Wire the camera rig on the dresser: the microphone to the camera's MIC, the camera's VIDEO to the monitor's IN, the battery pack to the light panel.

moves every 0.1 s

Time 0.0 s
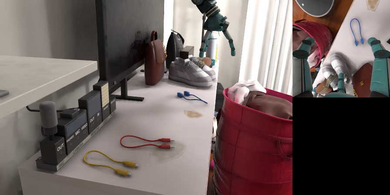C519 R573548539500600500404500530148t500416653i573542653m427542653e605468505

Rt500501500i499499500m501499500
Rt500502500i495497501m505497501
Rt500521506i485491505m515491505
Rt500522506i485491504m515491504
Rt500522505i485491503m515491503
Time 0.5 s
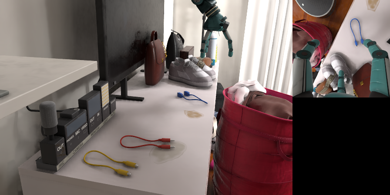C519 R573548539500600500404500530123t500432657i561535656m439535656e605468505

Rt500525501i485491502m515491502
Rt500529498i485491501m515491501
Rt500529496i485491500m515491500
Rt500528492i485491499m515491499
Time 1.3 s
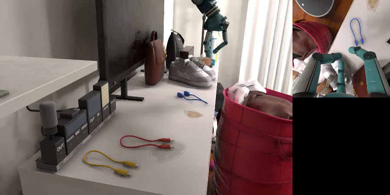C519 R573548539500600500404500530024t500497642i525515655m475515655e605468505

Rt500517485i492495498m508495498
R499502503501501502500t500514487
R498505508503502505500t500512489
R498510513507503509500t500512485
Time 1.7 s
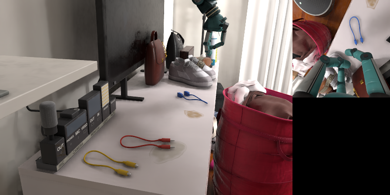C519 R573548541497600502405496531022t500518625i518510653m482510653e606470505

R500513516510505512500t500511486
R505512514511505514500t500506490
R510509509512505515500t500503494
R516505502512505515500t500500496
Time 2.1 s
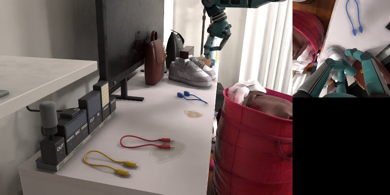C519 R574553547479596518410474535029t500528611i517510653m483510653e619487498

R522500495512505515500t500500496
R530495488512505515500t500500496
R538492481511505514500t500500496
R540491477509505511500t500500496
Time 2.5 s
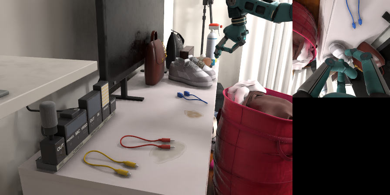C519 R585552543462585535421450535029t500528605i517510653m483510653e639505482

R538491476507504508500
R533492477505504506500
R528494480503503505500
R519496485501502503500t500501501
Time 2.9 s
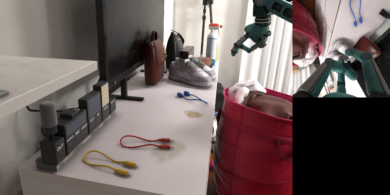C519 R600548533456578544428440535029t500528603i517510653m483510653e655511467

R509498493
Rt500501502
Rt500501502
Rt500500503
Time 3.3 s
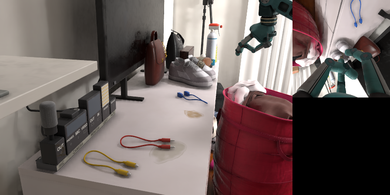C519 R602547532455578544429439535030t500529605i517510653m483510653e657511464

Rt500500502
hold
B500500505
B500500513
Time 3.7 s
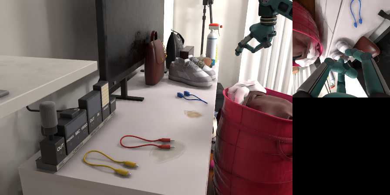C519 R602547531455578544429439535030t500529607i517510653m483510653e657511464

R500500500 B500500524
B500500534
R499500499 B500500543
B500500551
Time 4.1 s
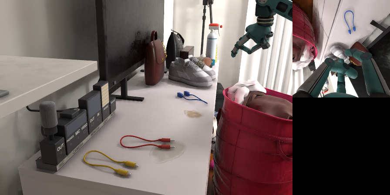C519 R594547522451578539425439527030t500529607i517510653m483510653e656511462

B500500559
B500500566
R500500499 B500500571
B500500576
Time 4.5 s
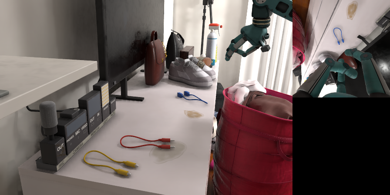C519 R582547503444578529422439512030t500529607i517510653m483510653e654511457

B500500580
B500500583
B500500584
B500500584
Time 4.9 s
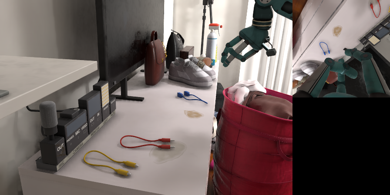C519 R572547477439578514421439493030t500529607i517510653m483510653e654511450

B500500583
B500500581
B500500577
B500500573
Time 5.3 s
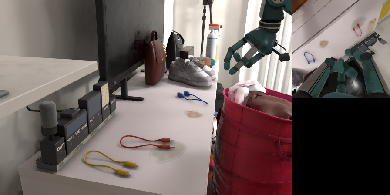C519 R569547452437578500425439475030t500529607i517510653m483510653e655511444

B500500567
B500500560
B500500552
B500500544
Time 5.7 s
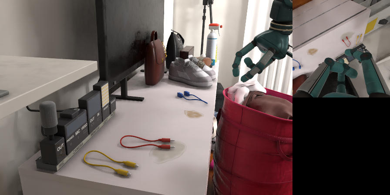C519 R571547432438578489430439462030t500529607i517510653m483510653e657511439

R500500501 B500500535
B500500525
B500500515
R499500501 B501500506
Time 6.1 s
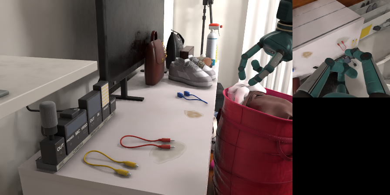C519 R572547425439578485433439458030t500529607i517510653m483510653e658511437

B507500501
B519500499
B532500499
B544500500
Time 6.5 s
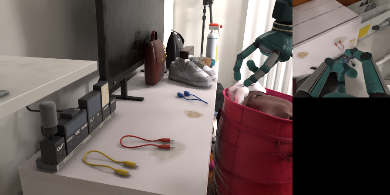C519 R566547420439577485433439458030t500529607i517510653m483510653e652511432

R496502496 B553500500
B560500500
B564500500
B566500500
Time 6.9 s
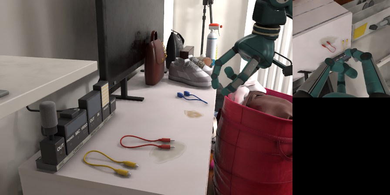C519 R546547402439578485433439458030t500529607i517510653m483510653e634511416

B565500500
B561500500
B555500501
B546500500
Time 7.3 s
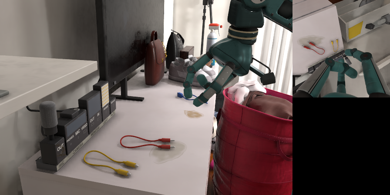C519 R527548385439578485433439458030t500529607i517510653m483510653e615511399

B535500500
B522500500
B509500499
B501500492
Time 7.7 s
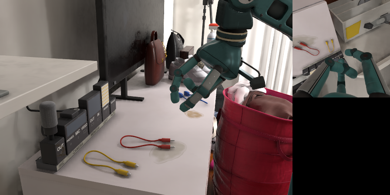C519 R521548380439578485432440458030t500529607i517510653m483510653e607511392

B499500477
R501499502 B499500460
B500500446
R498501500 B500500436
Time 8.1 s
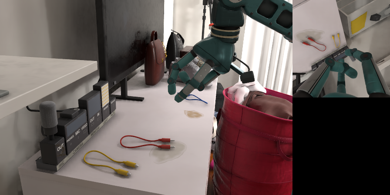C519 R519547395438578493428439467030t500529607i517510653m483510653e606511395

R499501500500501500500 B500500429
B500500428
B500500431
B500500438
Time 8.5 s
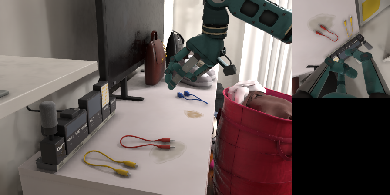C519 R519547418437578506423439483030t500529607i517510653m483510653e604511400

B500500449
B500500463
B500500480
hold
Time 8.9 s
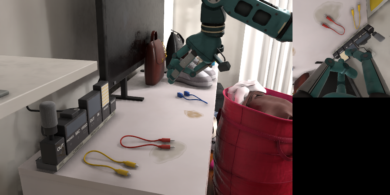C519 R520548429438578512421439490030t500529607i517510653m483510653e603511403

R500499499
hold
R500500499500499500500
hold
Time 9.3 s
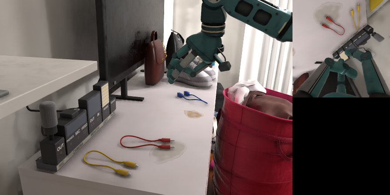C519 R521547428438578511421439489030t500529607i517510653m483510653e603511403

hold
hold
R500502500
R500507500e500508500
R500515500e500517500
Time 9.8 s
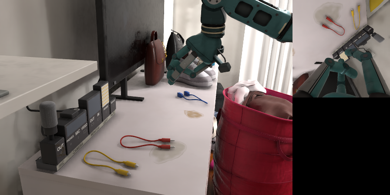C519 R520549428438578511421439489030t500529607i517510653m483510653e603512403

R500523500e500522500
R500527500e501522500
R500526500e502522500
R500523500e501522500
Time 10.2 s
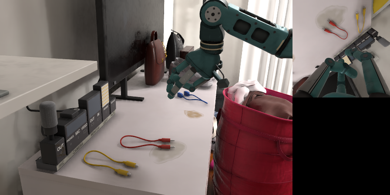C519 R520559428438578511421439489030t500529607i517510653m483510653e604521403

R500521500e500521500
R500521500e500521500
R500520500e500521500
R500517500e499521500
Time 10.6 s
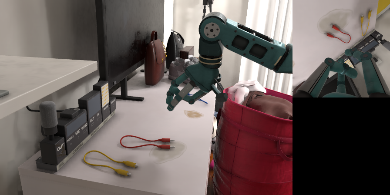C519 R521568428438578511421439489030t500529607i517510653m483510653e604530403

R500510500e498517500
hold
hold
hold
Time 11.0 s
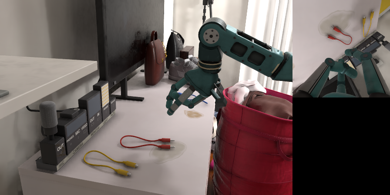C519 R520571428438578511421439489030t500529607i517510653m483510653e603535403

hold
hold
R496510494497501499500
R492519488493503498500
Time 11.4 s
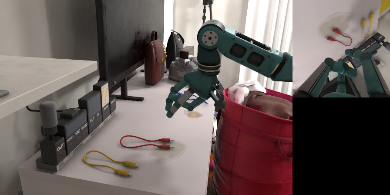C519 R520574426439579510421440492030t500529607i517510653m483510653e603534403

R490526487492503496500
R491528489492503493500
R493528491493503492500
R494525492494503492500
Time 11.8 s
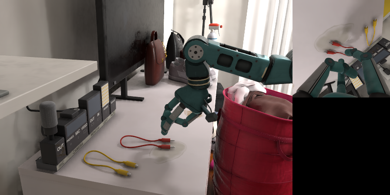C519 R516585422447585504415447502030t500529607i517510653m483510653e597534405

R497515495496501495500
hold
R501500500
hold
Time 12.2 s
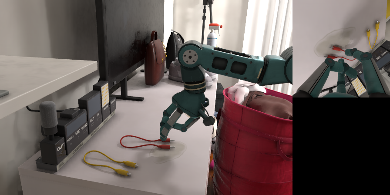C519 R516588421450586502414450504030t500529607i517510653m483510653e594533405

R500502500
R500510500500501500500
R501517499500502500500
R501518499
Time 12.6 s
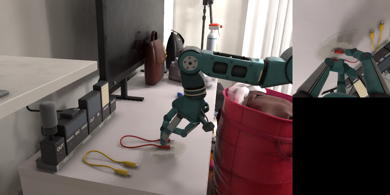C519 R516593421450586503414450505030t500529607i517510653m483510653e594533405

R500514499500501500500
R499509500
R499506500
R500503501
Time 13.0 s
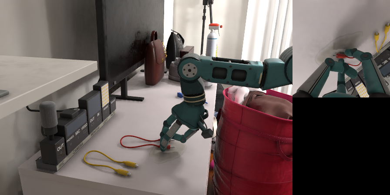C519 R516596421450586503414450506030t500529607i517510653m483510653e594533405

hold
hold
R500500500
Ri494496501m506496501
Ri487492493m513492493
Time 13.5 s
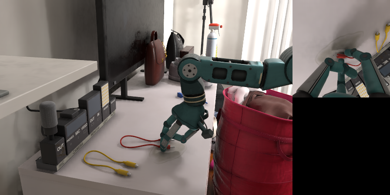C519 R516596421450586503414450506027t500529607i515509653m485509653e594533405

Ri487492493m513492493
Ri487492493m511494494
Ri487493492
hold
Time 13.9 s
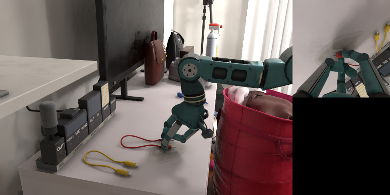C519 R516596421450586503414450506019t500529607i510506650m489506651e594533405

hold
Rt500500497m509495495
Rt500499497
hold
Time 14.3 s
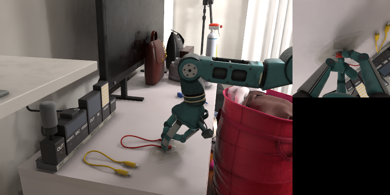C519 R516596421450586503414450506018t500529604i510506650m489506651e594533405

hold
hold
hold
R500497500
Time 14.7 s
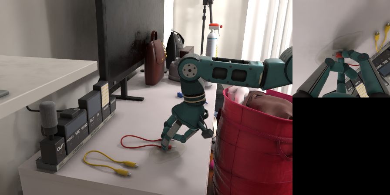C519 R516596421450586503414450506018t500528604i510506650m489506651e594533405

R500491500
R500482500
R500475499501502501500t500501501
R499476494502512505500t500500499i493496495
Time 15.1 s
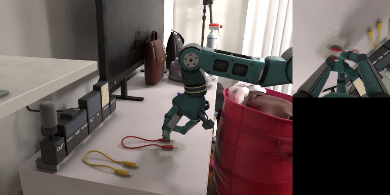C519 R516588421449586505415448508012t500529604i504502647m492504649e594533405

R499483489504524509500t500500498
R499489486503531511500
R498492486501532510500
R498495487498533508500t500500501
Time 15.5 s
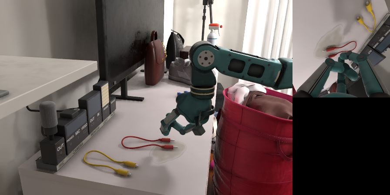C519 R515583416446578532433437540011t500529602i504502646m492504649e600534402

R497497488497534507500
R497499488495535507500t500500502
R497500487494536506500t500501502
R497501488493537504500t500501502
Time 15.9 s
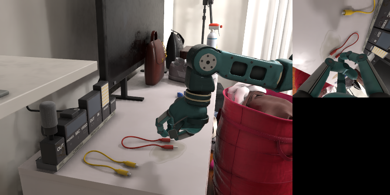C519 R514583411461576551468436570012t500529605i504502646m492504649e598534400

R497502489492537503500
R497503490491537502500t500499498
R497504490491537500500
R496505491491537499500
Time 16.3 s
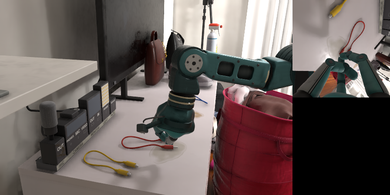C519 R514584407489582556512445583011t500528603i504502646m492504649e589532398

R496507491491537498500
R497508492492537495500
R496510492493535493500t500500501
R493513490495527493500t500501501
